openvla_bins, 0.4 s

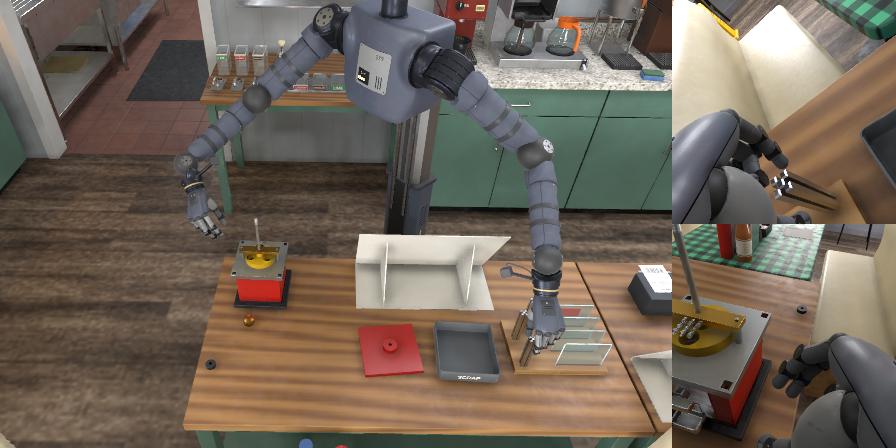R -355 12 1590, 51 69 51, -9 63 -77, 41, tips 15 19 124, 24 75 125, 6 75 125, -10 40 66, -21 39 60. L 510 307 1343, -1 76 65, 3 -65 76, 26, tips 15 -18 124, 15 -75 125, 6 -44 74, -10 -40 66, -21 -39 60. Base. Camera 2000, 1 -76 -65

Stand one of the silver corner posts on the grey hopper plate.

128 128 128 128 128 128 109 128 128 128 128 128 128 128 128 128 128 128 128 128 128 128 127 127 128 128 127 128 57 128 125 128 128 131 128 128 128 128 128 128 128 128 128 128 128 128 128
